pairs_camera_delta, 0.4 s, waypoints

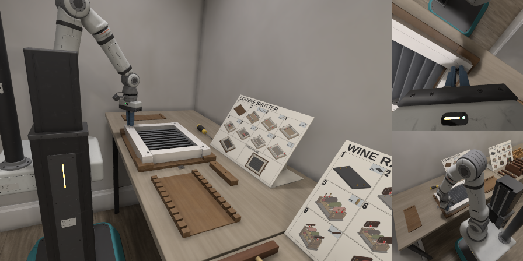R -341 -38 1186, -9 94 32, -88 -23 41, 8. Base. Camera 445, 9 -94 -32

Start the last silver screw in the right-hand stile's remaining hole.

position x=+0 y=-1 z=+0 grip=+15 | base forward=+0 left=+0 turn_left=+0.0
